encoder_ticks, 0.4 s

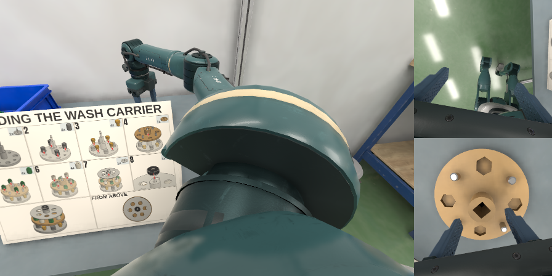R joints 79 63 -75 44 -97 89 -12, 483 -617 79, 1 -1 -100, -12 -99 1, 72. L joints 157 43 -121 99 138 -103 48, 353 221 407, 0 0 -100, 0 -100 0, 110. Torso joints 321. Base. Head -72 42. Camera 55 -79 475, 23 -71 -67, -95 -31 0
2947,2765,1191,2551,942,3065,1906,72,3839,2536,670,3176,3617,874,2598,110,321,0,0,2048,1229,2526

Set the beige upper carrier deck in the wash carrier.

2920,2716,1189,2466,947,3031,1870,72,3840,2536,670,3176,3618,874,2599,110,321,0,0,2048,1230,2526
